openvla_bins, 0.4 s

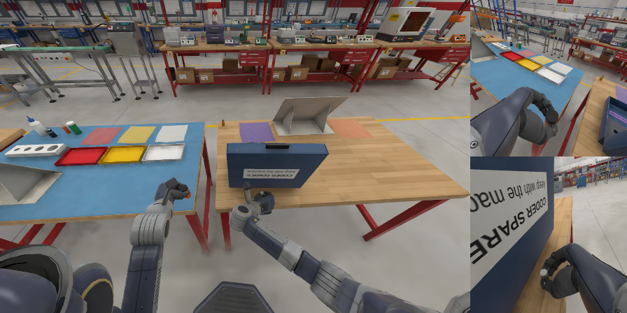R 128 183 743, -1 -5 100, 100 -1 1, 10, tips 15 34 124, 23 59 126, 6 58 125, -9 40 61, -20 39 55. L -195 127 593, 41 9 91, 82 40 -41, 22, tips 15 -29 124, 23 -66 125, 6 -66 125, -10 -43 56, -22 -42 51. Base. Head 5 45. Camera 699, 0 -71 -71

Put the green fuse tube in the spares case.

128 125 123 128 128 128 0 128 128 128 128 128 128 128 128 128 127 129 126 128 129 126 128 128 128 128 128 128 19 128 128 128 128 128 128 128 128 128 128 128 128 128 128 128 128 128 128 128 128
